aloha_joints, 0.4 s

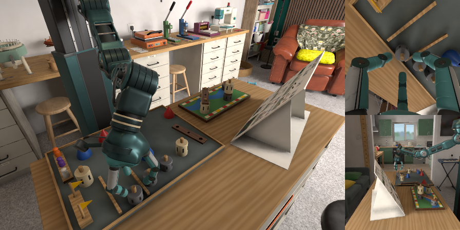R joints 31 60 47 -31 -81 -130, 579 -363 85, -1 0 -100, -12 99 0, 49, tips 0 -33 153, 28 16 152, -29 17 152. Torso joints 605. Base. Camera 829 -546 470, -47 68 -56, 83 56 -2
[0.536, 1.039, 0.812, -0.544, -1.412, -2.272, 0.33, 0.000, -0.033, 0.153, 0.028, 0.016, 0.152, -0.029, 0.017, 0.152, 0.605, 0.000, 0.000, 0.000]

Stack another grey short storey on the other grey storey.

[0.538, 1.006, 0.718, -0.556, -1.292, -2.198, 0.31, 0.000, -0.030, 0.153, 0.026, 0.015, 0.153, -0.027, 0.016, 0.152, 0.605, 0.000, 0.000, 0.000]
